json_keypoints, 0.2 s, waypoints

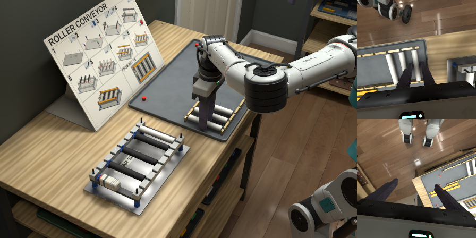R 440 33 1103, 0 0 -100, 0 100 0, 128. L 315 484 843, 0 0 -100, -53 85 0, 30. Base. Camera -530 1118 1732, 65 -41 -64, -51 -86 4
{"right": {"points": [439.5, 32.8, 1222.8, 439.5, -41.2, 1102.8, 439.5, 106.8, 1102.8]}, "left": {"points": [315.0, 484.1, 963.4, 302.2, 504.8, 843.3, 328.3, 462.6, 843.5]}, "base": [0.0, 0.0, 0.000]}

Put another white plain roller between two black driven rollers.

{"left": {"points": [314.9, 484.1, 963.5, 310.0, 492.2, 843.5, 320.5, 475.2, 843.6]}, "base": [-0.3, 0.0, 0.000]}
